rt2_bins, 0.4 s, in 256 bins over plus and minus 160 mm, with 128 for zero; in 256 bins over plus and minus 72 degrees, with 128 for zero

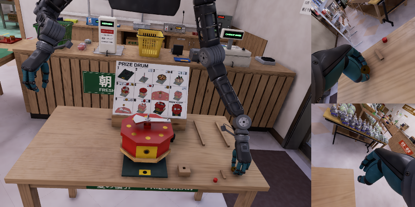R 387 -341 1142, 0 0 -100, 92 -38 0, 22, tips 15 29 124, 24 66 126, 7 65 125, -10 41 66. L 351 522 815, 0 0 -100, -99 -12 0, 27, tips 15 -23 125, 24 -65 126, 6 -64 126, -10 -40 66. Base. Camera 1110 123 1516, -88 -1 -47, -7 99 10

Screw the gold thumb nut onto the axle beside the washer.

0 128 128 128 128 128 128 197 128 128 128 128 128 128 128 128 128 128 128 128 128 128 141 128 128 128 233 129 115 124 127 133 126 127 134 125 128 128 125 128 128 128
